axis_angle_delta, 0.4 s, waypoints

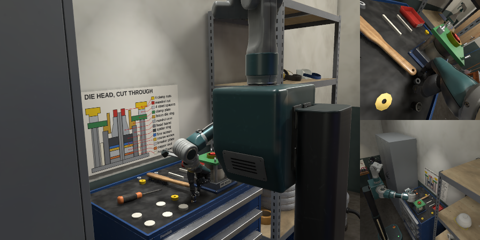R 448 -200 22, 0 0 -100, 24 -97 0, 17, tips 15 24 125, 15 69 126, 6 44 74, -10 41 66, -21 39 60. Base. Camera -296 634 496, 69 -70 -16, -72 -70 -4

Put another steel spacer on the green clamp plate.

position: 0.0 -0.1 -0.7; rotation: 0.54 -0.82 -0.19 0.1; gripper: 0.0; thumb: 0.0 1.2 -0.1; index: 0.0 -1.1 -0.1; middle: 0.0 0.0 -0.1; little: 0.0 0.0 0.0
base: 0.0 0.0 0.0
